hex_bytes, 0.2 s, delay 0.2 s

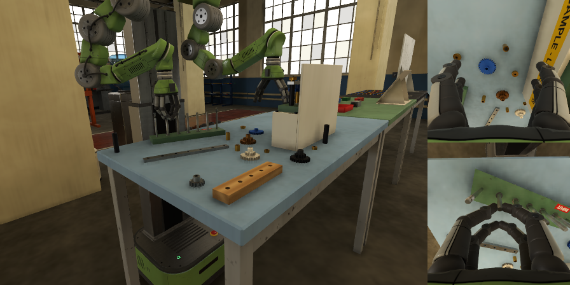R -191 153 959, 1 100 1, 70 -2 72, 4, tips 19 -8 146, 18 12 146, -18 5 145, -18 -5 145. L 257 109 1066, 0 100 0, 72 0 -70, 126, tips 18 74 147, 18 -74 147, -18 -74 147, -18 74 147. Base. Camera 1118, -1 27 96, 100 3 0

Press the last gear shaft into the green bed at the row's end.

800801806800800800FFF800800800800800800800800800800800800800800800800800800000800800800800800800800800800800800800800800800
